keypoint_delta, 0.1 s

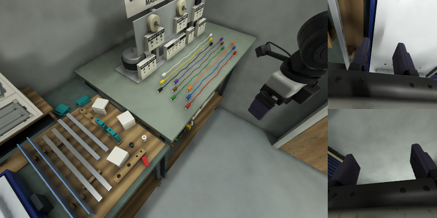R 276 315 252, 0 100 0, 87 0 49, 94. L -676 441 -77, 1 100 0, 78 -1 -62, 44. Base. Head -29 53. Camera 618, 0 80 60, 100 0 0

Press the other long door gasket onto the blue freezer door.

R500500500500500500500500500 L460487533497501499497500499
